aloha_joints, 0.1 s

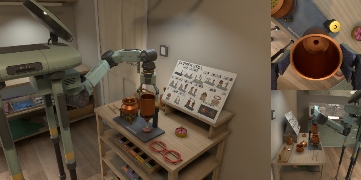R joints -29 113 69 111 -119 -100 45, 566 -223 241, 0 0 -100, 72 -69 0, 88. Torso joints 620. Base. Camera -121 -1011 715, 56 74 -38, 80 -61 0
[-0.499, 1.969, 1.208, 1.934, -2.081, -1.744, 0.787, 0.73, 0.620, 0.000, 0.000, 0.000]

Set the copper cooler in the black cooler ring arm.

[-0.504, 1.961, 1.212, 1.944, -2.073, -1.739, 0.785, 0.65, 0.620, 0.000, 0.000, 0.000]
